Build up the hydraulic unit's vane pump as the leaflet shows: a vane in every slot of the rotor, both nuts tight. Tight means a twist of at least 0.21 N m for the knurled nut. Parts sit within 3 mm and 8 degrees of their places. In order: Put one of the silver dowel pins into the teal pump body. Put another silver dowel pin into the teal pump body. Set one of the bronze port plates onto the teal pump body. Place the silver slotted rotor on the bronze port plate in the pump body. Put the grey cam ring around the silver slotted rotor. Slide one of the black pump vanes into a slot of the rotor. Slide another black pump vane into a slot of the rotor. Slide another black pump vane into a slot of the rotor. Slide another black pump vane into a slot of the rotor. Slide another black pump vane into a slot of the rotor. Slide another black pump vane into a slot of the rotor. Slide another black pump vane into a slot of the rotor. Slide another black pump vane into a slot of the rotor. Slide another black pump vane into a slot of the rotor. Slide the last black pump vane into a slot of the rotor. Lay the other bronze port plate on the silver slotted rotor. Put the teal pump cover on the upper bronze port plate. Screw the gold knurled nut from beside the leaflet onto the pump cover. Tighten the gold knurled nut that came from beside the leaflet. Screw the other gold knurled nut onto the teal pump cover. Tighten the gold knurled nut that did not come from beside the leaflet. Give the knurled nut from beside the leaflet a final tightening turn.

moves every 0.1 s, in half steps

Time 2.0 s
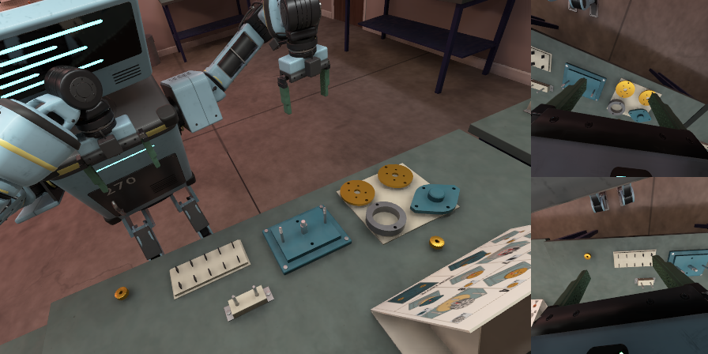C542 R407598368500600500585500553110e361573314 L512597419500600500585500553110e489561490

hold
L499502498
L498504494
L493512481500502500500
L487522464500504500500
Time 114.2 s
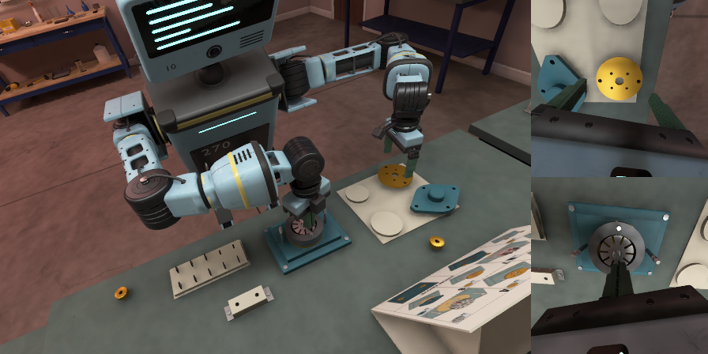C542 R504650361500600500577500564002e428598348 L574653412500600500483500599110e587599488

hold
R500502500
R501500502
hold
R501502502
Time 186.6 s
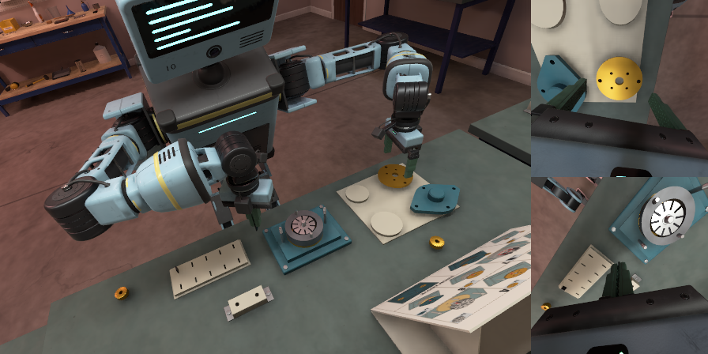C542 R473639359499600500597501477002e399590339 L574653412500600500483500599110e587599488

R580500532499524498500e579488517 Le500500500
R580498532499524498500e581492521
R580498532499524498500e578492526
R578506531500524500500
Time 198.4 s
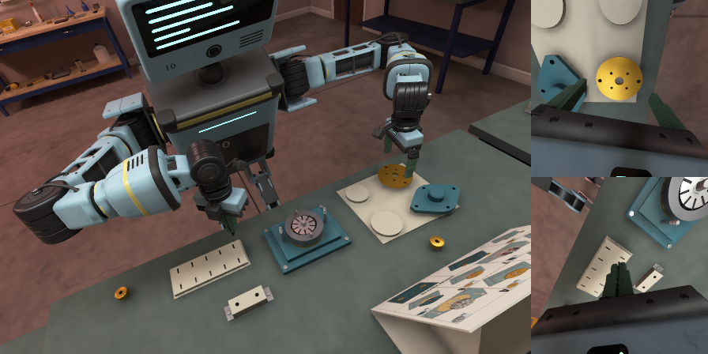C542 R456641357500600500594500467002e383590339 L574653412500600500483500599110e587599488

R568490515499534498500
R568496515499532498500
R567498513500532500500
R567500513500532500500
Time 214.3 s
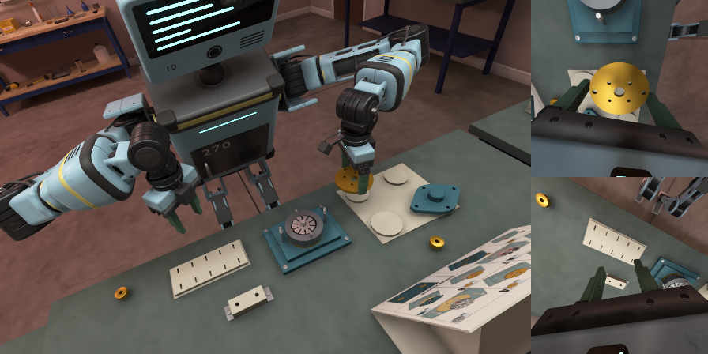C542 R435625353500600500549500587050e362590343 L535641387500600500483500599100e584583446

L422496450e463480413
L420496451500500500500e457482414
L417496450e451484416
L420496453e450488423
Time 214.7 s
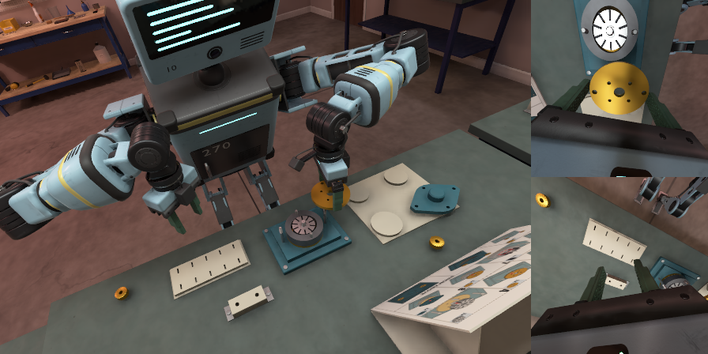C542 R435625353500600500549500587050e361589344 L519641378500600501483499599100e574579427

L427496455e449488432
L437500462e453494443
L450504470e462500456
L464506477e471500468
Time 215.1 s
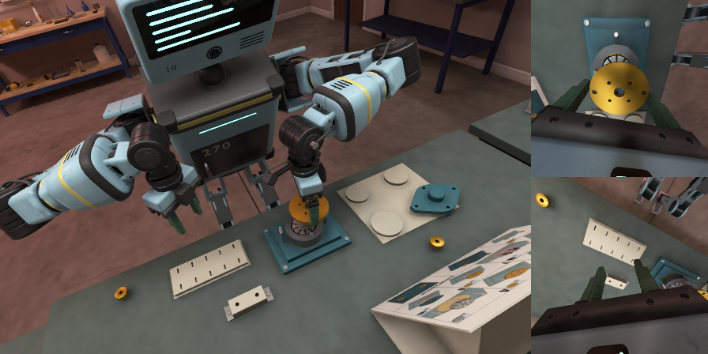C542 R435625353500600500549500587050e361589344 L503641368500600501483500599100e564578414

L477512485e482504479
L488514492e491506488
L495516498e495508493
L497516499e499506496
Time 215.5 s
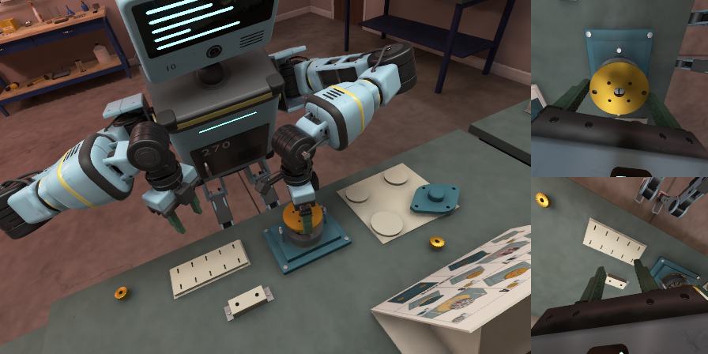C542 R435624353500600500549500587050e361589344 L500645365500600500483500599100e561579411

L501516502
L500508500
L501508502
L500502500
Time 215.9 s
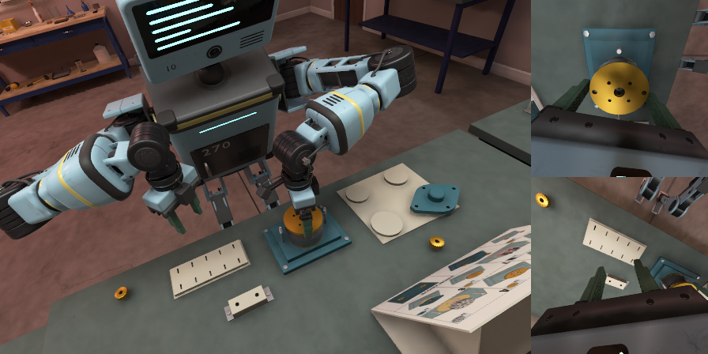C542 R435625353500600500549500587050e361589344 L500648366500600500483500599100e561580410

hold
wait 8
L500498500
L500500500
hold
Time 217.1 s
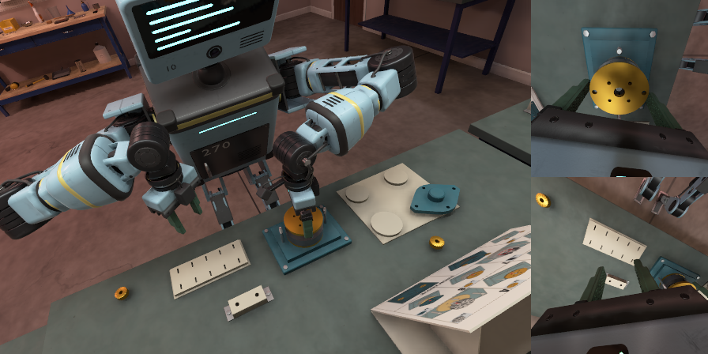C542 R435624353500600500549500587050e361589344 L500649366500600500483500599100e561581410

L499500498
hold
L500500500
L500500500
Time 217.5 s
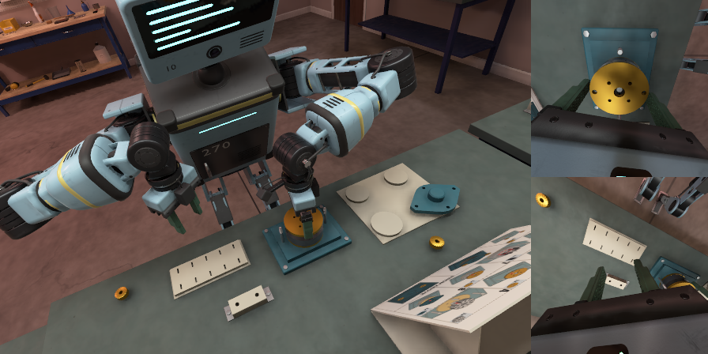C542 R435625353500600500549500587050e361589344 L500649365500600500483500599100e561581410

L500500500
L498500501
L498502501
L500502500
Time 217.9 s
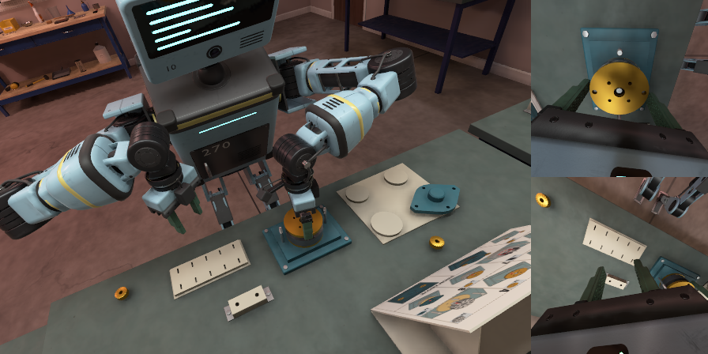C542 R435625353500600500549500587050e361589344 L500650365500600500483500599100e561581410

L500500500
L500500500
hold
hold
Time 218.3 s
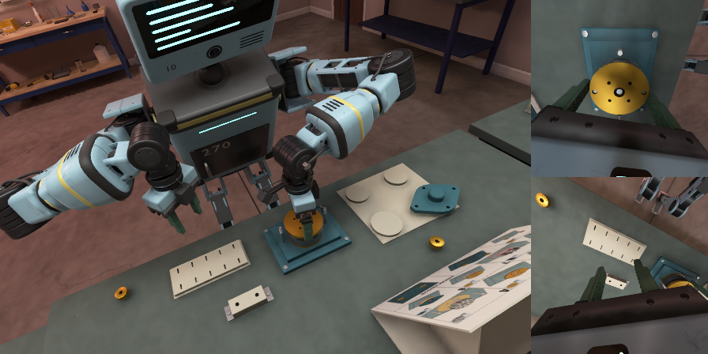C542 R435625353500600500549500587050e361589344 L500651365500600500483500599100e561582410

hold
hold
hold
L500496500
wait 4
L500498500
L500500500
L500502500
L500504500
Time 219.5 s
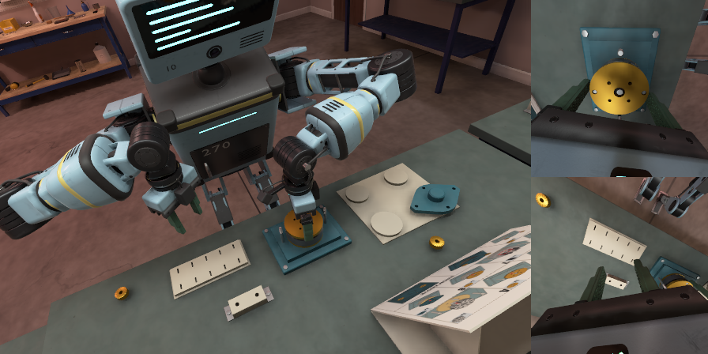C542 R435625353500600500549500587050e361589344 L500651365500600500483500599100e561582410

L500504500
L500504500
L500502500
L500502500
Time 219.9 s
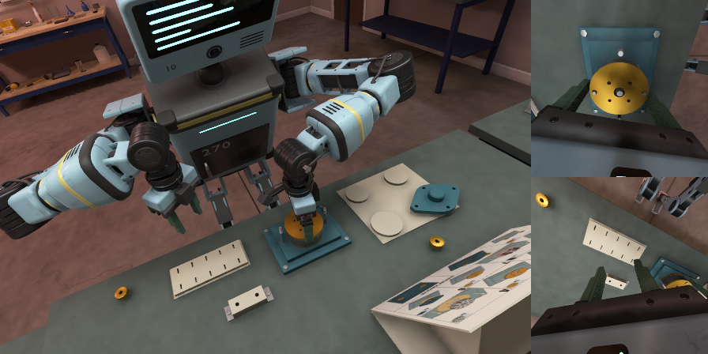C542 R435624353500600500549500587050e361589344 L500653365500600500483500599100e561583409

L501502502
L501502502
hold
hold
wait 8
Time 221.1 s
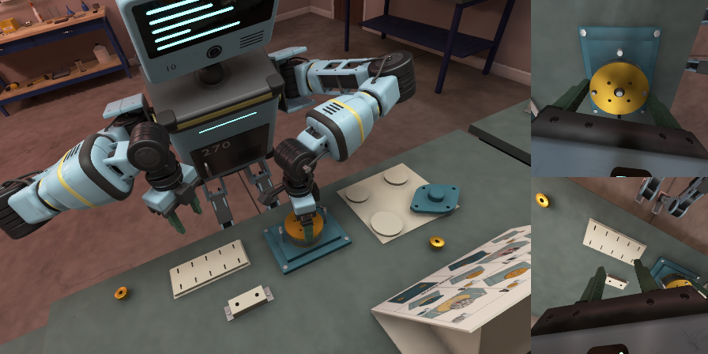C542 R435625353500600500549500587050e361589344 L500653365500600500483500599100e561583409

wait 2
L500498500
hold
L500498500500498500500
L498496501
hold
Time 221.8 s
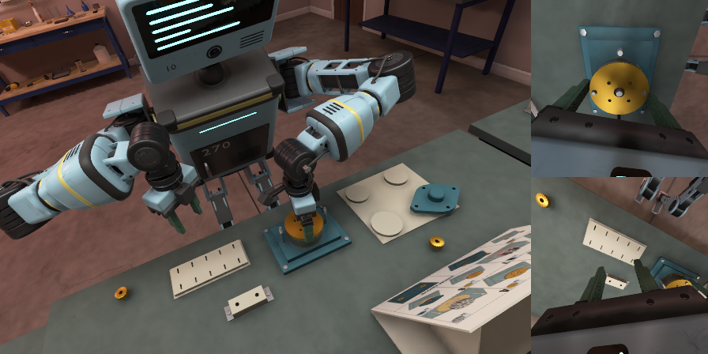C542 R435625353500600500549500587050e361589344 L500653365500600500482500598100e561583409

hold
hold
L500500500500500500514
hold
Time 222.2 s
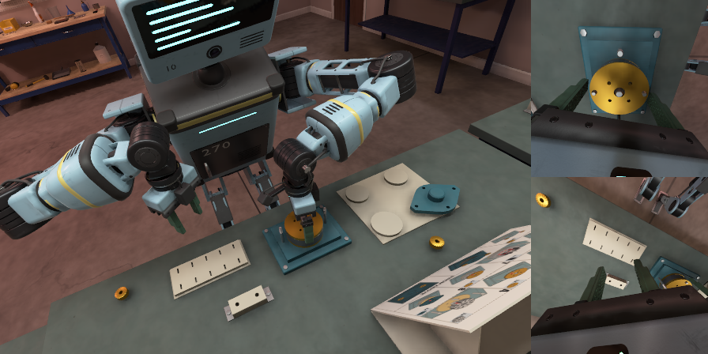C542 R435624353500600500549500587050e361589344 L500653365500600500482500598110e561583409

hold
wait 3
L500496500
L500492500
L500482500
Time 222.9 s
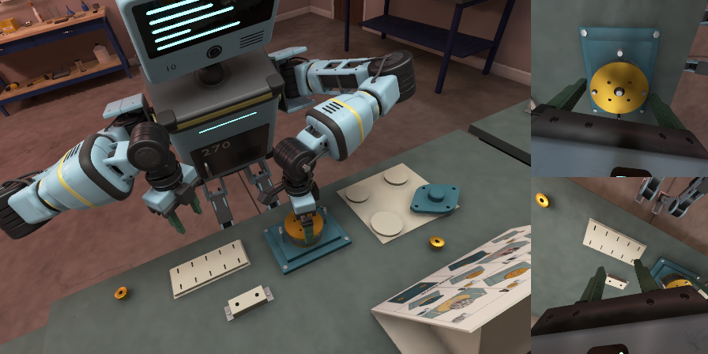C542 R435624353500600500549500587050e361589344 L500652365500600500482500598110e561583409

L503472501
L505462502500502500500
L512458504500506500500e506476515
L529464510500512500500e519480527
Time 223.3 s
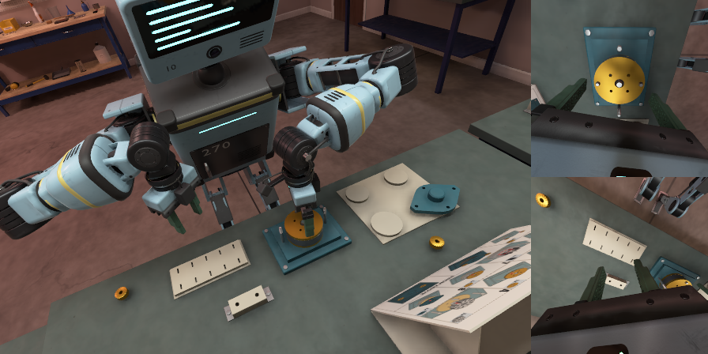C542 R435625353500600500549500587050e361589344 L501645366500600500485500599110e562579412

L548472514500518500500
L565482520500524500500
L575490523502530499496
L579494522500532500500
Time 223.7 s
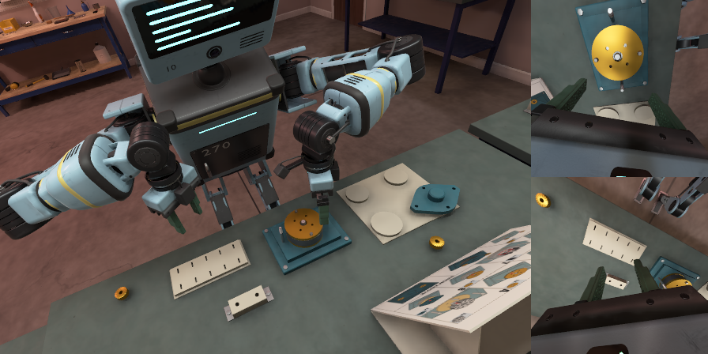C542 R435624353500600500549500587050e361589344 L514640370500600500502500600110e571579422

L578498520500532500491
L577502518502534499500e536510555
L576502514502534499494
L574502511500532500500
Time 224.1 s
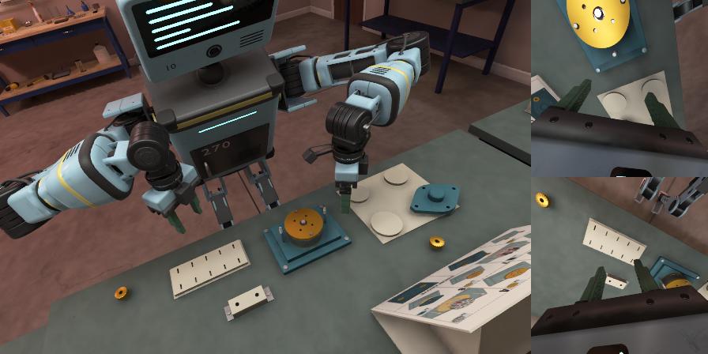C542 R435624353500600500549500587050e361589344 L531640374500600500527500596095e579582434

L573506511500532500494
L573504513500532500500
L574502515500532500495
L573502513499534498500
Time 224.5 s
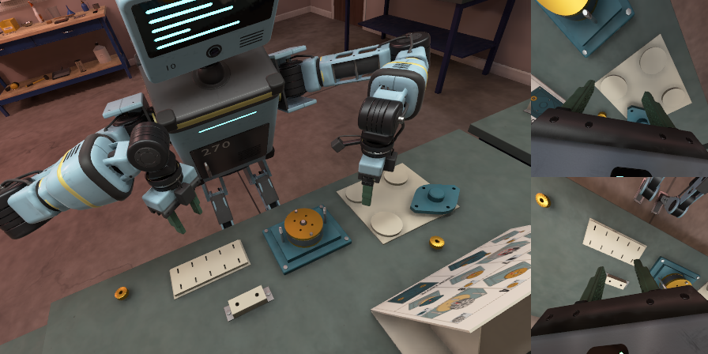C542 R435625353500600500549500587050e361589344 L547641376499600500549500587084e584586444

L573504513501534497494e512508538
L574506511502532499500e509504535
L574506509500532500494
L574504511500532500500
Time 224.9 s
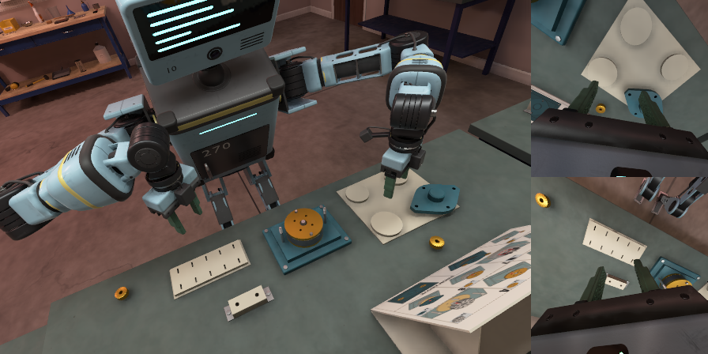C542 R435625353500600500549500587050e361590343 L563642379500600500569500572072e586589452

L574502511499532498495
L573508513499532498500
L571510512500532500497
L562512511500528500500
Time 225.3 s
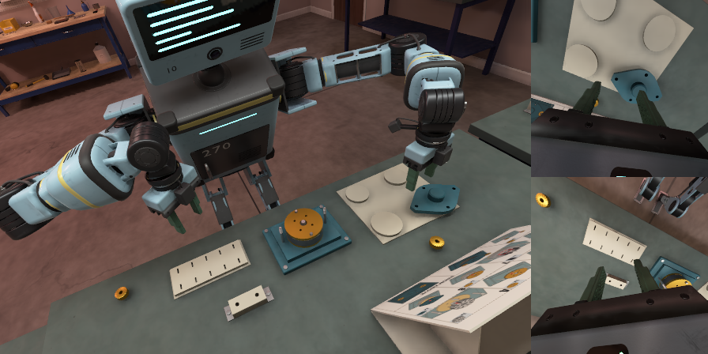C542 R435624353500600500549500587050e361589343 L579643382500600500585500553064e588591458

L553516510500522500500e503504514
L544522509499518498500
L537524508499514498500
L528526507502510499500
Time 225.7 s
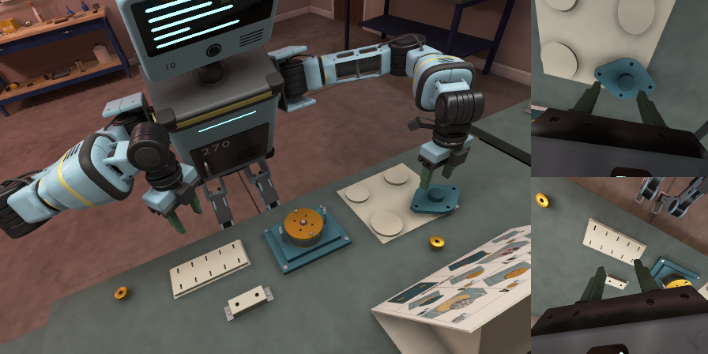C542 R435625353500600500549500587050e361589344 L589648384500600500591500541064e588593461

L520518503500506500500
L512514504500504500500
L507506502
L503502501
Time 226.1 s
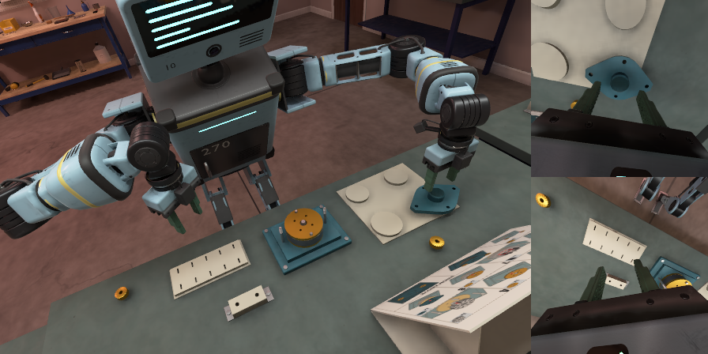C542 R435624353500600500549500587050e361589344 L592651384500600500593500537064e588594461

hold
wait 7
L500502500
L500504500500500500503
L500510500
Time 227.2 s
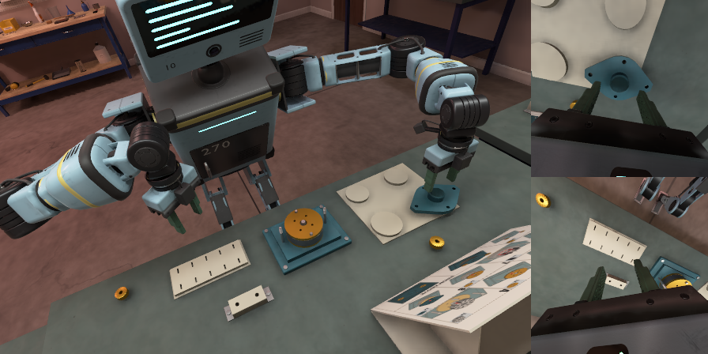C542 R435624353500600500549500587050e361589344 L592651384500600500593500538067e588594461

L499518498500500500494
L500524500
L500526500500500500493
L500526500
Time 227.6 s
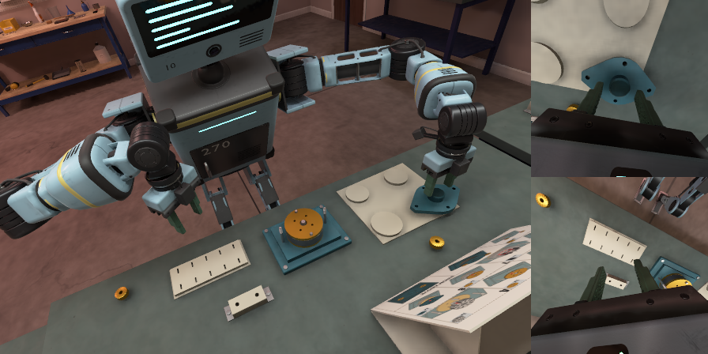C542 R435624353500600500549500587050e361589344 L592656384500600500593500538056e588596461

L500528500
L500524500
L500520500
L500512500
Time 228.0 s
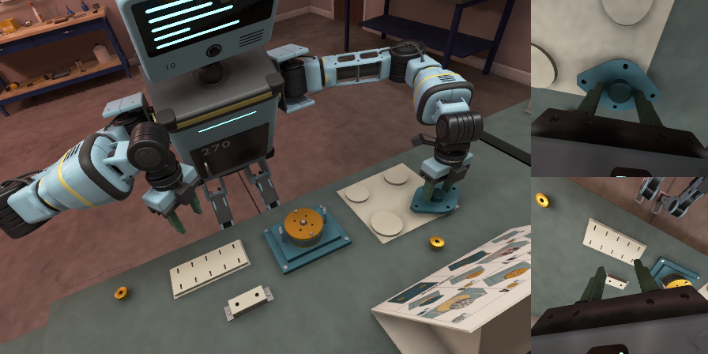C542 R435624353500600500549500587050e361589344 L592661384500600500593500538056e589598461

L500506500500500500503
hold
L500500500500500500495
hold
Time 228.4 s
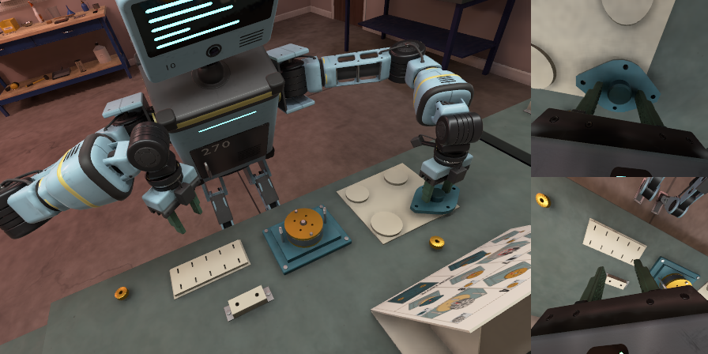C542 R435624353500600500549500587050e361589344 L592662384500600500593500538054e589598461

hold
hold
hold
L500500500500500500460
L500500500500500500460
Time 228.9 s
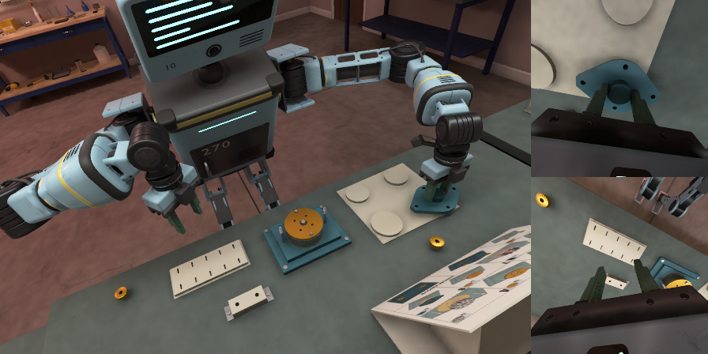C542 R435624353500600500549500587050e361589344 L592662384500600500593500538040e589598461

L500500500500500500460
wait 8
L500498500
L500494500
L499482498
L497470497
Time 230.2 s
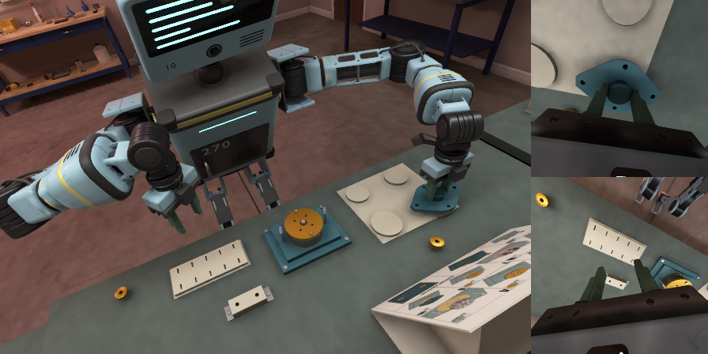C542 R435624353500600500549500587050e361589344 L592660384500600500593500538039e589597461

L490458497e500482500
L479448495e499478498
L465440492e498478494
L453438488
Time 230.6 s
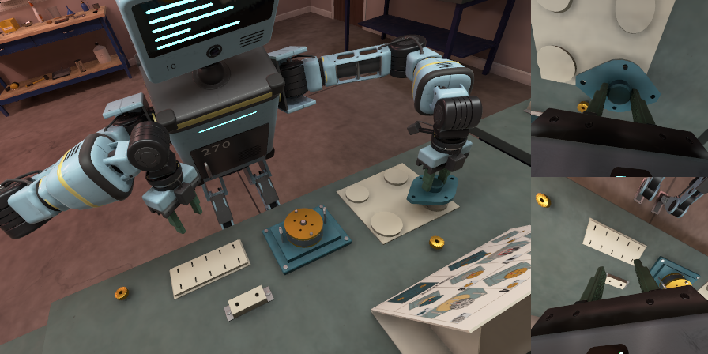C542 R435624353500600500549500587050e361589344 L586649383500600500593500538039e588594460

L442442483
L434450484
L425460483
L417472484e491478469
